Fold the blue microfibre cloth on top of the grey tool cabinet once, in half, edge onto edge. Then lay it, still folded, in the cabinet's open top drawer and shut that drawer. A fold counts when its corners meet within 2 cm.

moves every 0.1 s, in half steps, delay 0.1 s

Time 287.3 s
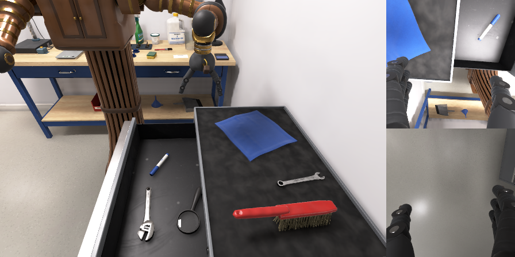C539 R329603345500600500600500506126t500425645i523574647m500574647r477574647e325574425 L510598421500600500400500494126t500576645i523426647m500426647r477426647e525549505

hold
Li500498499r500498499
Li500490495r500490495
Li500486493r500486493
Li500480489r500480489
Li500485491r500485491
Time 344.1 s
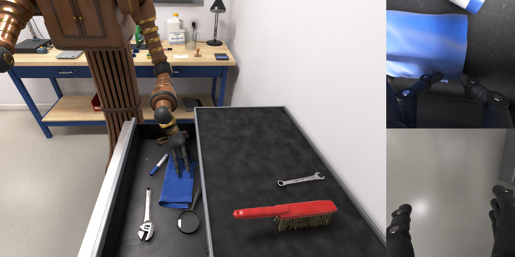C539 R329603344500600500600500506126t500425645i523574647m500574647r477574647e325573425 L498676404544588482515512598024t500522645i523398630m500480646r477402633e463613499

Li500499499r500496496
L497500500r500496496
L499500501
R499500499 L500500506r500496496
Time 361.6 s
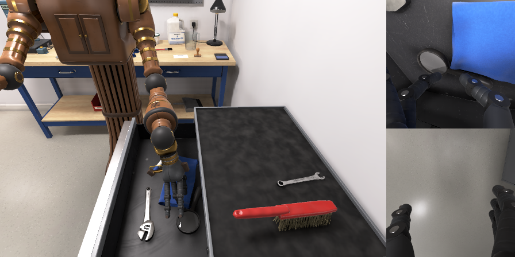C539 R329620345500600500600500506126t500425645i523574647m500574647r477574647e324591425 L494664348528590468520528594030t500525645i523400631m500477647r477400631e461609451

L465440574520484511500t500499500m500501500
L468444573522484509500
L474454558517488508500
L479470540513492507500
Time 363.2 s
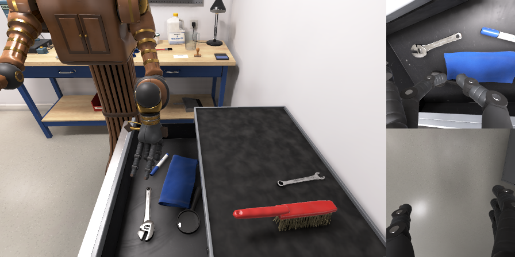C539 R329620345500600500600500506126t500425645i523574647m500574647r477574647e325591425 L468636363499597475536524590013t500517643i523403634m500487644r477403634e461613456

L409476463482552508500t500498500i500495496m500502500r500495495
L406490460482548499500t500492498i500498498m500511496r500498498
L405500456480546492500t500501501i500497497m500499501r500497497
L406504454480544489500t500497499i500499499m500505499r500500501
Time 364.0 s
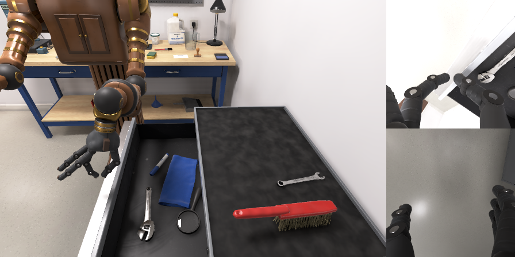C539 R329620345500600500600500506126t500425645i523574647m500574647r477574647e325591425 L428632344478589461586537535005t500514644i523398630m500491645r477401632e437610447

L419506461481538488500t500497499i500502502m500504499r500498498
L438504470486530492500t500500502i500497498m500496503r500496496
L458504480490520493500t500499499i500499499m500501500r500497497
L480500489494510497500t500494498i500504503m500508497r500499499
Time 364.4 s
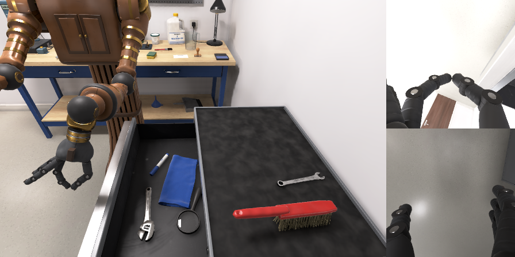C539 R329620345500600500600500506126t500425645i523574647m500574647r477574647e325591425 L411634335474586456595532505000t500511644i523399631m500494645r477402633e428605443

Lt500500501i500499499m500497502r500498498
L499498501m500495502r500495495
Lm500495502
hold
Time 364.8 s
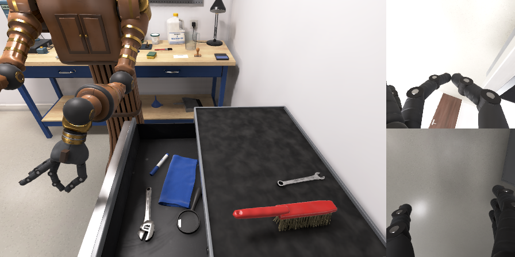C539 R329620345500600500600500506126t500425645i523574647m500574647r477574647e325591425 L408633333473585455595530500001t500511644i523399630m500492646r477403634e426604443

hold
hold
L503498500
hold
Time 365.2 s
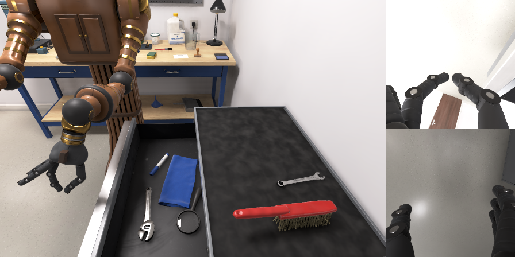C539 R329620345500600500600500506126t500425645i523574647m500574647r477574647e324591425 L408634333473585455595530500004t500512645i523398629m500490647r477402633e426604443

L503500500
hold
hold
L500520503
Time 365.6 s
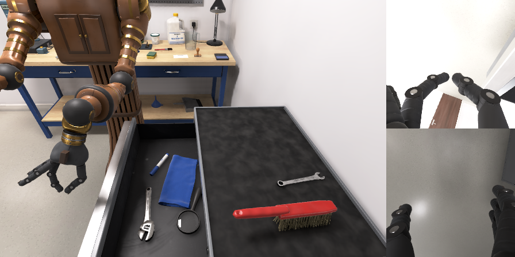C539 R329620345500600500600500506126t500425645i523574647m500574647r477574647e325591425 L408634333473585455595530500004t500512645i523398629m500490647r477402633e427604443

R500498503 L499546504
L500572503500502500500
L503588500
R503500497 L506596500499500499500
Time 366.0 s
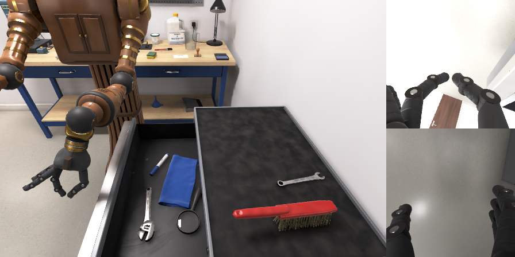C539 R329620345500600500600500506126t500425645i523574647m500574647r477574647e324591426 L408643333472585455595530499004t500512645i523398629m500490647r477402633e427606444

L507590501
L520558505499500499500
L536526506498498496500
L544508505498498496500
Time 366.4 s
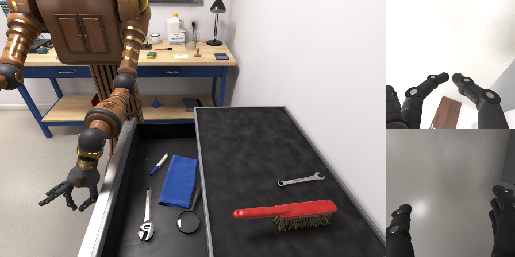C539 R329620344500600500600500506126t500425645i523574647m500574647r477574647e325591425 L410661333473585455595530499004t500512645i523398629m500490647r477402633e429607445

L548502504498498496500
L561500505497498494500t500501500
L574500506497498492500
L585498505498498490500t500502500
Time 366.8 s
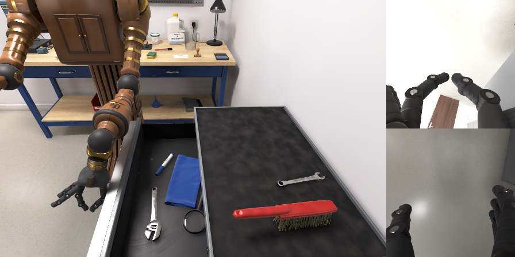C539 R329621345500600500600500506126t500425645i523574647m500574647r477574647e324591425 L419662334478586454597525500003t500511645i523398629m500490647r477402633e433609447

L592496509498498490500
R502496504 L592494509497496489500
L592496506497496489500
L586496504497498489500t500503500
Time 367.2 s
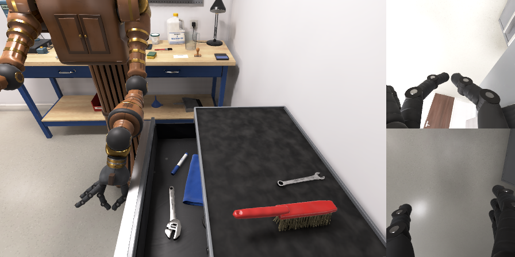C539 R329620345500600500600500506126t500425645i523574647m500574647r477574647e325591425 L438663336486587452598517502003t500510645i523398629m500490647r477402633e441611449

L588496505497498489500
L588494505497496489500t500504501
L591494505498496487500
L592494506498496487500
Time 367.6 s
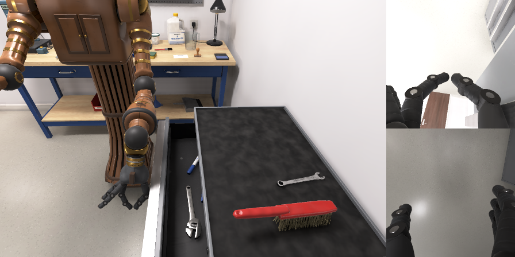C539 R329621345500600500600500506126t500425645i523574647m500574647r477574647e324591425 L456663336494586450599509504003t500510644i523398629m500490647r477402633e450612451

R501498501 L592494506495496487500t500504501
L592496506495496487500
L587496506498496487500t500504501
L571496506498498490500
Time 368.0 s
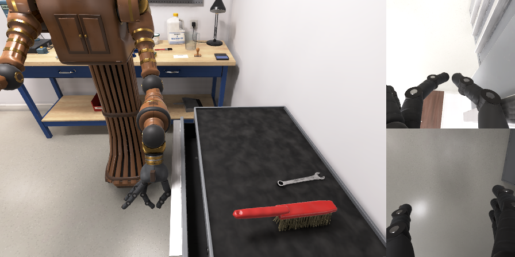C539 R329621345500600500600500506126t500425645i523574647m500574647r477574647e324591425 L474663337503585448600500506004t500511645i523398629m500490647r477402633e458611452

L551494504498498493500
L527496503
L510496501
hold
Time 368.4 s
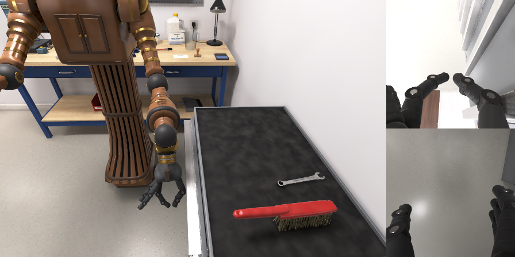C539 R329620345500600500600500506126t500425645i523574647m500574647r477574647e324591425 L485662338508585448600495508005t500513645i523398629m500490647r477402633e463610453

Lt500501500
L503498500
L506498503
L510496504t500499500
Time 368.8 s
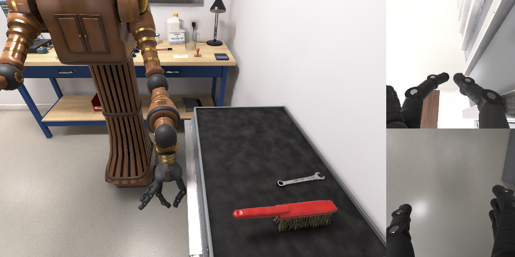C539 R329621345500600500600500506126t500425645i523574647m500574647r477574647e324591426 L485662338509585448600495508006t500514645i523398629m500490647r477402633e463610453

R500498500 L514498502
R501498499 L517500499
R504500498 L516500501
L513498501
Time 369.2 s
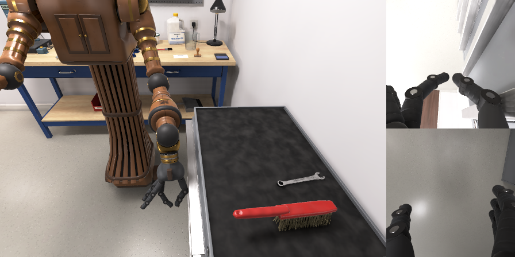C539 R329620345500600500600500506126t500425645i523574647m500574647r477574647e324591426 L488662339509585448600495508004t500512645i523398629m500490647r477402633e464610453

L511498502
R496498504 L509498502t500500499
L513500504
R501498501 L517500502t500501500
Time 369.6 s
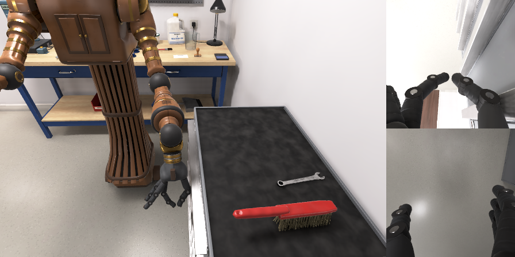C539 R329620345500600500600500506126t500425645i523574647m500574647r477574647e325591425 L490662339509585447600495508003t500511645i523398629m500490647r477402633e465609453

L521500503t500503501
R504498501 L501500501
Lt500506502
Lt500506502
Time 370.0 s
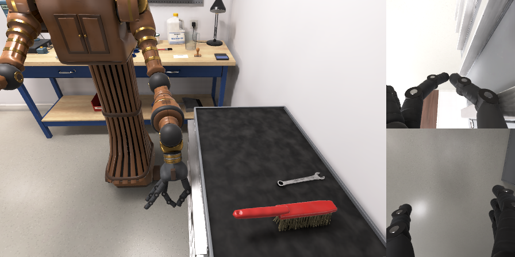C539 R329620345500600500600500506126t500425645i523574647m500574647r477574647e324591425 L490662339510585448599494509001t500508644i523398629m500490647r477402633e465609453

Lt500503501
hold
Lt500502500
L493498505t500506500m500497500
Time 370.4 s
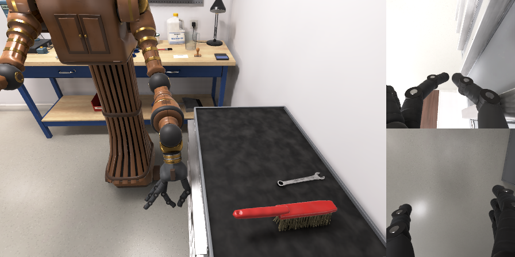C539 R329620345500600500600500506126t500425645i523574647m500574647r477574647e324591425 L490662338509585448600495508004t500511645i523398629m500490647r477402633e465609453

L478498509t500507500
L454498515t500509500m500493500
L433494517t500509500m500490500
L423484516t500505500m500492500
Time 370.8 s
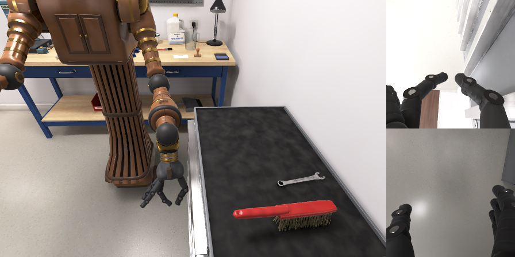C539 R329620345500600500600500506126t500425645i523574647m500574647r477574647e324591425 L485662340508585447600495508013t500517645i523398629m500487647r477402633e463612455

L423470510t500511500m500487500
R500498500 L428460504t500505500m500494500
L436456501t500512500m500488500
L449458499t500505500m500495500
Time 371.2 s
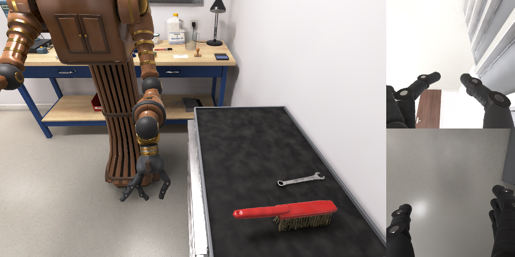C539 R329620345500600500600500506126t500425645i523574647m500574647r477574647e324591425 L468656342509585447600495508034t500526645i523398629m500475647r477402633e454617458

L463468499t500512500m500489500
L479482499t500517500m500484500
Lt500524500m500477500
L500498500t500523500m500476500
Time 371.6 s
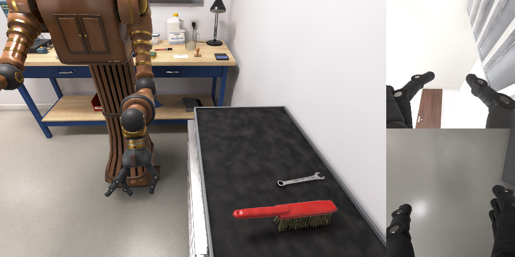C539 R329620345500600500600500506126t500425645i523574647m500574647r477574647e324591425 L460650342508585447600495508057t500537646i523398629m500463647r477402633e448617456

Lt500519499
hold
hold
hold
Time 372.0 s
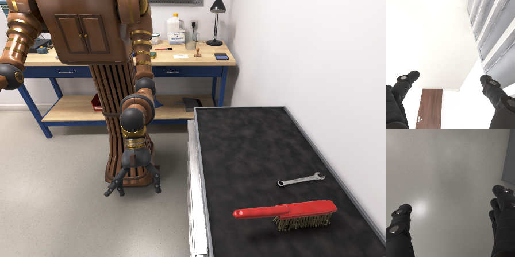C539 R329620345500600500600500506126t500425645i523574647m500574647r477574647e324591425 L460649342508585448600495508102t500560645i523398629m500440647r477402633e448617456

Lt500501500
hold
hold
hold
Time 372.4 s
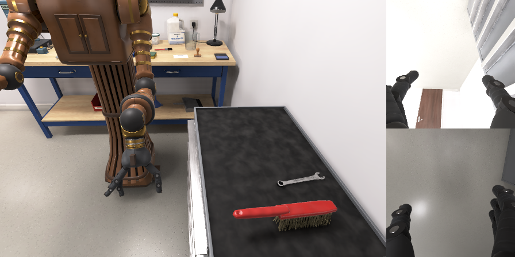C539 R329620345500600500600500506126t500425645i523574647m500574647r477574647e324591425 L460649342508585448600495508105t500562645i523398629m500439647r477402633e448617456

hold
hold
hold
hold
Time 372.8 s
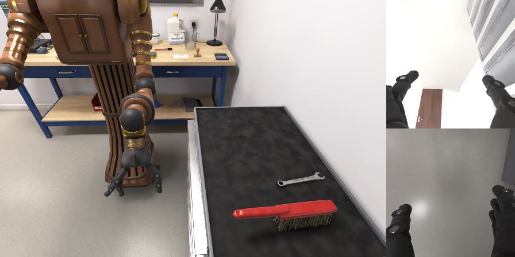C539 R329620345500600500600500506126t500425645i523574647m500574647r477574647e324591425 L460649342508585448600495508106t500563645i523398629m500439647r477402633e448617456

hold
hold
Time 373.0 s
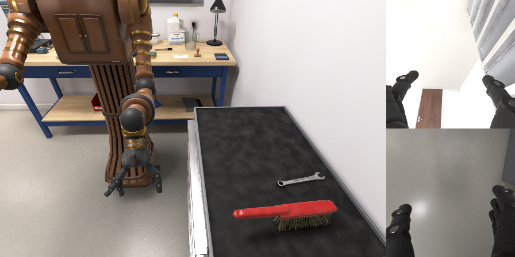C539 R329620345500600500600500506126t500425645i523574647m500574647r477574647e324591425 L460649342508585448600495508106t500563645i523398629m500439647r477402633e448617456

hold
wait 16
R497500500
done
